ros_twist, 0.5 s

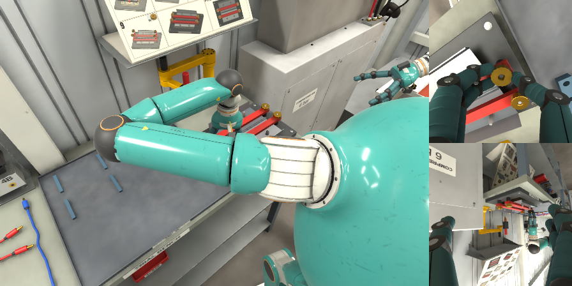R 398 -284 152, 26 79 -56, -95 31 0, 126, tips 0 -75 146, 12 74 147, -12 74 147. L 363 238 73, 0 0 -100, 21 98 0, 21, tips 0 23 145, 12 -16 147, -12 -15 147. Base. Camera -146 431 683, 64 -20 -74, -29 -96 0

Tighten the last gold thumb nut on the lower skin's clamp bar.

right_twist: {linear: {x: 0.000, y: 0.000, z: 0.000}, angular: {x: 0.00, y: 0.00, z: 0.00}}
right_gripper: {position: 0.126}
right_thumb: {thumb_x: 0.000, thumb_y: 0.000, thumb_z: 0.000}
right_index: {index_x: 0.000, index_y: 0.000, index_z: 0.000}
right_middle: {middle_x: 0.000, middle_y: 0.000, middle_z: 0.000}
left_twist: {linear: {x: 0.000, y: -0.001, z: 0.000}, angular: {x: 0.00, y: 0.01, z: -1.88}}
left_gripper: {position: 0.007}
left_thumb: {thumb_x: 0.000, thumb_y: -0.002, thumb_z: -0.001}
left_index: {index_x: 0.000, index_y: 0.003, index_z: 0.000}
left_middle: {middle_x: 0.000, middle_y: 0.000, middle_z: 0.000}
cmd_vel: {linear: {x: 0.000, y: 0.000}, angular: {z: 0.000}}
